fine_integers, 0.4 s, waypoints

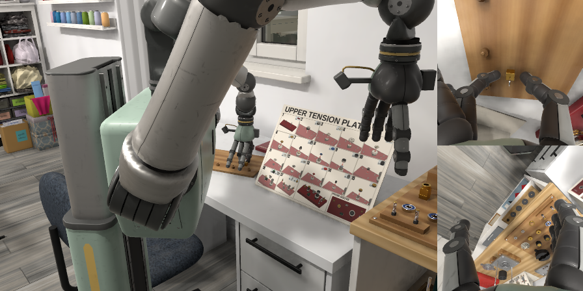R 467 -131 376, 0 0 -100, 0 100 0, 126, tips 0 -75 145, 23 74 147, 0 74 147, -23 74 147. L 181 617 31, -2 -5 -100, 37 93 -5, 29, tips 0 25 145, 23 -102 129, 0 -22 147, -23 -97 134. Base. Camera 261 -788 629, -12 93 -35, 99 11 -4
46688,-13081,37635,-7,-31399,22,12610,0,-7531,14509,2303,7364,14674,0,7364,14674,-2303,7364,14674,18102,61674,3092,-5955,-30729,813,2945,0,2465,14516,2303,-10245,12918,0,-2250,14653,-2303,-9748,13362,0,0,0

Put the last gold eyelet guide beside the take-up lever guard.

46659,-13119,37641,-7,-31409,7,12610,0,-7528,14510,2303,7360,14675,0,7360,14675,-2303,7360,14675,18127,61635,3167,-5961,-30737,768,1136,0,1505,14516,2303,-10267,12898,0,-1381,14653,-2303,-10218,12887,-19,-19,0
